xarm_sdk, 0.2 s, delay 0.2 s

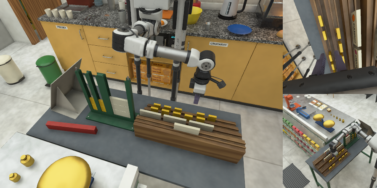R 603 335 171, 0 -1 -100, 100 0 0, 26. Base. Camera 1222 302 803, -65 -27 -71, -32 95 -6
arm.set_servo_cartesian([603.2, 335.4, 171.0, -179.7, 0.3, 90.0])
arm.set_gripper_position(202)
base.move(0.0, 0.0, 0.0)

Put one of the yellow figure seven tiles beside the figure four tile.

arm.set_servo_cartesian([589.5, 371.1, 105.6, -179.9, 0.0, 90.0])
